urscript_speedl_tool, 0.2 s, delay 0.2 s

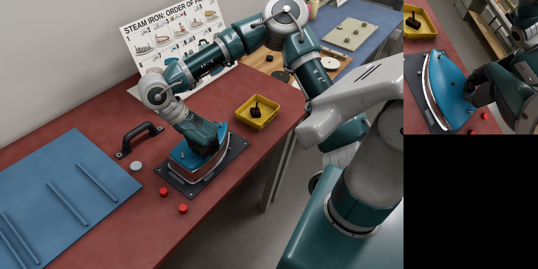R 1 614 528, 0 100 0, 98 0 -18, 15, tips 16 29 124, 24 58 125, 7 59 126, -10 43 56, -22 41 51. Base. Camera 707, 0 72 69, 100 0 0

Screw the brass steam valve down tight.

speedl(in_tool([0.001, 0.004, 0.000, -0.03, 0.01, 0.72]), a=5)
rq_move(254)
set_thumb([-0.008, 0.001, 0.004])
set_index([0.001, -0.006, 0.000])
set_middle([-0.002, -0.003, -0.005])
set_ring([0.000, 0.000, 0.000])
set_little([0.000, 0.000, 0.000])
set_base([0.000, 0.000, 0.00])
